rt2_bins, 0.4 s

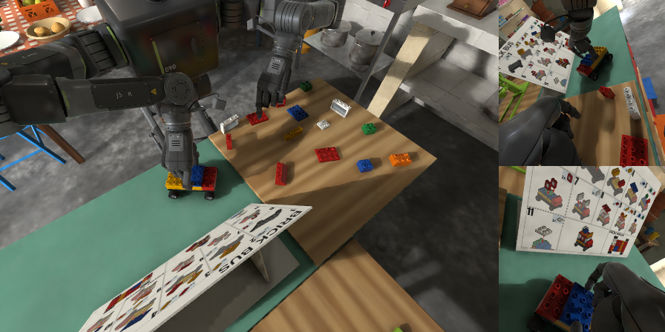R 422 -159 57, 5 4 -100, 77 -64 1, 32, tips 15 14 109, 15 79 110, 6 44 67, -10 41 59, -22 41 54. L 371 124 114, 0 0 -100, -47 88 0, 61, tips 15 6 124, 15 -97 125, 6 -43 74, -10 -40 66, -21 -39 60. Base. Camera 768 -229 592, -44 32 -84, 59 80 -1

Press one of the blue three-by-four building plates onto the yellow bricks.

0 128 128 132 128 128 128 161 128 126 131 128 131 131 128 128 128 128 128 128 128 128 128 131 157 124 130 128 30 154 128 121 120 128 135 118 128 128 128 128 128 128 128 128 128 128 128 128
